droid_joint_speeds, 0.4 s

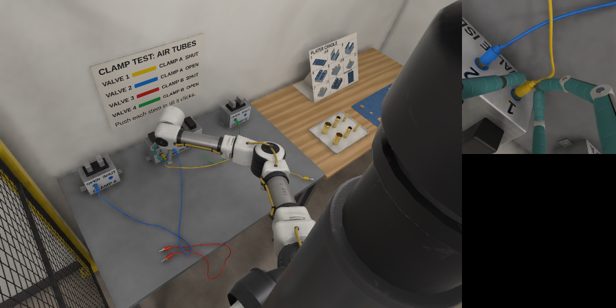R joints 73 35 -80 77 71 -74 -69, 744 -218 919, 23 9 -97, -35 94 0, 15, tips 0 -26 198, 5 4 199, -7 4 200. Torso joints 430. Base. Camera -12 76 1955, 47 -42 -78, -59 -81 8

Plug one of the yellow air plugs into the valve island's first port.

[0.01, 0.03, 0.01, 0.07, 0.00, -0.03, 0.03, 0.90, 0.000, -0.002, 0.001, 0.000, 0.000, 0.000, 0.000, 0.000, 0.000, 0.000, 0.000, 0.000, 0.000]
